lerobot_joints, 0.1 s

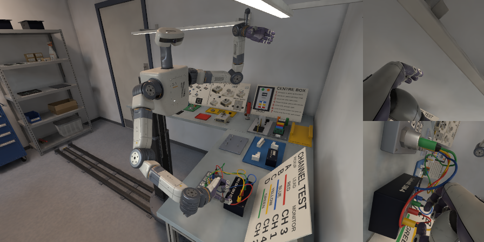R joints 20 32 -4 67 -75 79 19, 597 -280 96, 78 48 -40, -50 86 6, 11, tips 17 28 106, 17 66 108, 6 43 74, -10 41 63, -21 39 58. L joints 78 46 -6 107 77 -90 105, 509 244 722, 34 -93 -14, -92 -36 16, 96, tips 15 12 123, 21 -106 124, 4 -106 125, -13 -107 122, -28 -104 102. Torso joints 823. Base. Camera 763 -825 722, -55 72 -43, 81 58 -6
{"right_j1.pos": 20.2, "right_j2.pos": 31.7, "right_j3.pos": -4.1, "right_j4.pos": 66.7, "right_j5.pos": -75.0, "right_j6.pos": 79.0, "right_j7.pos": 18.6, "right_grip.pos": 12, "right_thumb_x.pos": 17.0, "right_thumb_y.pos": 28.4, "right_thumb_z.pos": 105.9, "right_index_x.pos": 17.3, "right_index_y.pos": 66.1, "right_index_z.pos": 107.7, "right_middle_x.pos": 6.4, "right_middle_y.pos": 43.3, "right_middle_z.pos": 73.5, "right_ring_x.pos": -9.6, "right_ring_y.pos": 40.8, "right_ring_z.pos": 62.9, "right_little_x.pos": -21.0, "right_little_y.pos": 38.9, "right_little_z.pos": 58.5, "left_j1.pos": 78.0, "left_j2.pos": 45.6, "left_j3.pos": -6.0, "left_j4.pos": 107.3, "left_j5.pos": 76.8, "left_j6.pos": -89.8, "left_j7.pos": 104.5, "left_grip.pos": 100, "left_thumb_x.pos": 15.0, "left_thumb_y.pos": 12.0, "left_thumb_z.pos": 123.1, "left_index_x.pos": 21.1, "left_index_y.pos": -105.6, "left_index_z.pos": 124.2, "left_middle_x.pos": 4.0, "left_middle_y.pos": -106.2, "left_middle_z.pos": 125.3, "left_ring_x.pos": -12.6, "left_ring_y.pos": -106.9, "left_ring_z.pos": 121.5, "left_little_x.pos": -28.2, "left_little_y.pos": -104.4, "left_little_z.pos": 102.2, "t1.pos": 822.6, "forward.pos": 0.0, "left.pos": 0.0, "turn_left.pos": 0.0}

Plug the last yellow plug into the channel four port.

{"right_j1.pos": 18.9, "right_j2.pos": 36.3, "right_j3.pos": -5.1, "right_j4.pos": 76.6, "right_j5.pos": -78.7, "right_j6.pos": 79.9, "right_j7.pos": 33.4, "right_grip.pos": 12, "right_thumb_x.pos": 17.0, "right_thumb_y.pos": 28.5, "right_thumb_z.pos": 105.9, "right_index_x.pos": 17.1, "right_index_y.pos": 65.9, "right_index_z.pos": 107.7, "right_middle_x.pos": 6.4, "right_middle_y.pos": 43.4, "right_middle_z.pos": 73.8, "right_ring_x.pos": -9.6, "right_ring_y.pos": 40.7, "right_ring_z.pos": 64.3, "right_little_x.pos": -20.7, "right_little_y.pos": 39.4, "right_little_z.pos": 59.7, "left_j1.pos": 77.8, "left_j2.pos": 45.6, "left_j3.pos": -6.0, "left_j4.pos": 107.2, "left_j5.pos": 76.8, "left_j6.pos": -89.7, "left_j7.pos": 104.5, "left_grip.pos": 100, "left_thumb_x.pos": 15.0, "left_thumb_y.pos": 12.0, "left_thumb_z.pos": 123.1, "left_index_x.pos": 21.1, "left_index_y.pos": -105.6, "left_index_z.pos": 124.2, "left_middle_x.pos": 4.0, "left_middle_y.pos": -106.2, "left_middle_z.pos": 125.3, "left_ring_x.pos": -12.6, "left_ring_y.pos": -106.9, "left_ring_z.pos": 121.5, "left_little_x.pos": -28.2, "left_little_y.pos": -104.4, "left_little_z.pos": 102.2, "t1.pos": 822.9, "forward.pos": -0.1, "left.pos": 0.0, "turn_left.pos": 0.0}
